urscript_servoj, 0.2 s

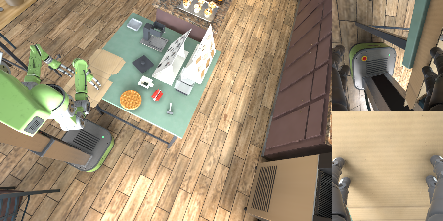R joints -34 -6 43 68 131 133 74, 428 36 775, 1 0 -100, -2 100 0, 126, tips 19 -75 146, 18 74 147, -18 74 146, -18 -74 146. L joints 30 -26 60 64 156 140 -161, 405 249 780, 6 -51 -86, 9 -85 52, 126, tips 18 74 146, 18 -74 147, -18 -74 147, -18 70 148. Torso joints 674. Base. Camera -22 -723 2064, 38 7 -92, 43 -89 11
servoj([-0.5921, -0.1006, 0.7452, 1.1942, 2.2868, 2.3164, 1.2925]) # right
rq_move(0) # right
set_thumb([0.019, -0.075, 0.146]) # right
set_index([0.018, 0.074, 0.147]) # right
set_middle([-0.018, 0.074, 0.146]) # right
set_ring([-0.018, -0.074, 0.146]) # right
servoj([0.5253, -0.4463, 1.0392, 1.1170, 2.7229, 2.4454, -2.8108]) # left
rq_move(0) # left
set_thumb([0.018, 0.074, 0.146]) # left
set_index([0.018, -0.074, 0.147]) # left
set_middle([-0.018, -0.074, 0.147]) # left
set_ring([-0.018, 0.070, 0.148]) # left
set_torso([0.674])
set_base([0.000, 0.000, 0.0000])

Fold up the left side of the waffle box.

servoj([-0.5913, -0.0986, 0.7271, 1.1947, 2.3038, 2.2949, 1.3072]) # right
rq_move(17) # right
set_thumb([0.019, -0.071, 0.148]) # right
set_index([0.018, 0.073, 0.148]) # right
set_middle([-0.018, 0.072, 0.147]) # right
set_ring([-0.018, -0.071, 0.148]) # right
servoj([0.5217, -0.4475, 1.0378, 1.1205, 2.7211, 2.4403, -2.8062]) # left
set_ring([-0.018, 0.076, 0.145]) # left
set_base([0.000, 0.000, 0.0001])
